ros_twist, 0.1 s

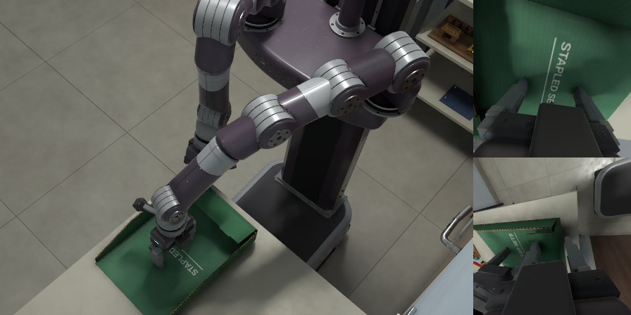R 411 -65 925, 30 7 -95, -95 7 -29, 50. L 569 -7 875, 0 0 -100, 100 -3 0, 94. Base. Camera 964 441 2192, -44 -32 -84, -65 76 5

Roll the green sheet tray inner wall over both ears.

right_twist: {linear: {x: 0.000, y: 0.000, z: 0.000}, angular: {x: 0.00, y: 0.00, z: 0.00}}
right_gripper: {position: 0.050}
left_twist: {linear: {x: 0.000, y: 0.000, z: 0.000}, angular: {x: 0.00, y: 0.00, z: 0.00}}
left_gripper: {position: 0.094}
cmd_vel: {linear: {x: 0.000, y: 0.000}, angular: {z: 0.00}}
